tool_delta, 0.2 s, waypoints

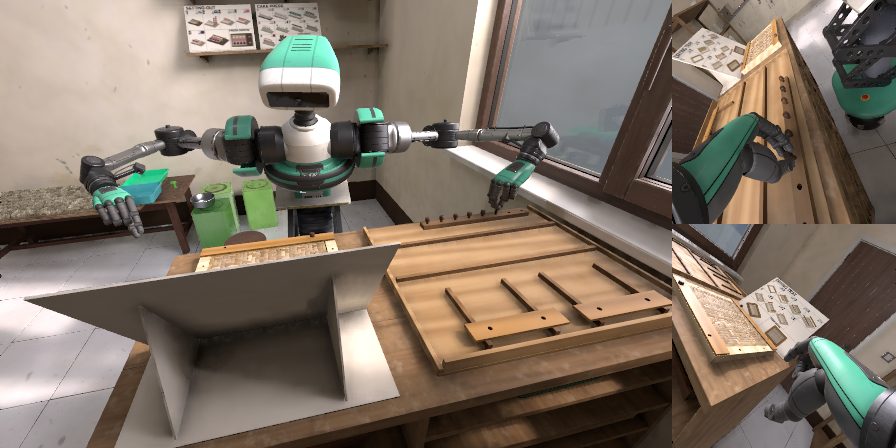R -510 362 643, 35 88 -33, 63 -48 -60, 50, tips 15 2 124, 15 91 125, 6 44 74, -9 40 66, -21 40 59. L 477 420 828, 0 100 0, 91 0 42, 6, tips 15 -36 124, 23 -56 125, 6 -57 125, -10 -40 59, -21 -40 53. Base. Camera 476, -2 49 87, 100 4 0

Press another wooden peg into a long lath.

R500500500500500500499t500500500i500500500m500500500r500500500l500500500 L501499478500500500494t501491497i499504498m500505498r500499498l500499498 B500500500
